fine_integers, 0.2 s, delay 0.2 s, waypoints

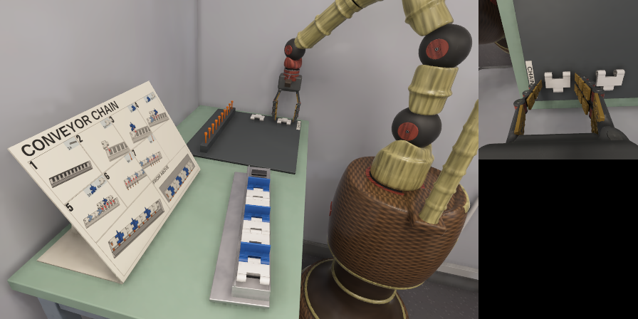R 463 -256 40, -1 0 -100, 100 9 -1, 75. Camera 310 915 485, 24 -83 -51, -95 -32 6
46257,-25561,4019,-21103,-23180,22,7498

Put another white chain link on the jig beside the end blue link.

46284,-25596,3415,-21112,-23200,32,4393
